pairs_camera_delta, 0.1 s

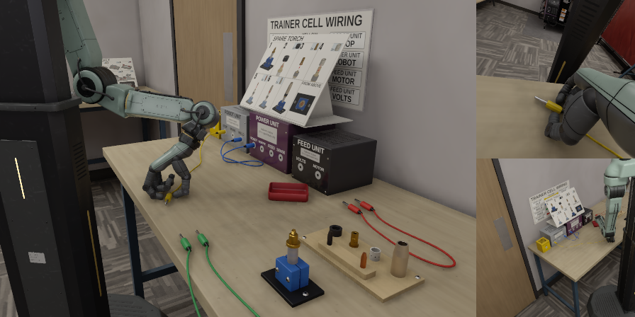R -194 116 1019, 9 100 5, -99 9 -5, 12, tips 22 34 128, 23 78 130, 8 53 89, -14 48 79. Base. Camera 430, -1 -95 -32

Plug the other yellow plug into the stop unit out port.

position x=+2 y=+3 z=+1 rotation rx=+0.1 ry=+0.0 rz=-0.4 grip=-2 thumb thumb_x=+0 thumb_y=+2 thumb_z=+0 index index_x=+0 index_y=-3 index_z=+1 middle middle_x=+0 middle_y=+0 middle_z=-1 ring ring_x=+0 ring_y=+0 ring_z=+0 | base forward=+0 left=+0 turn_left=+0.0
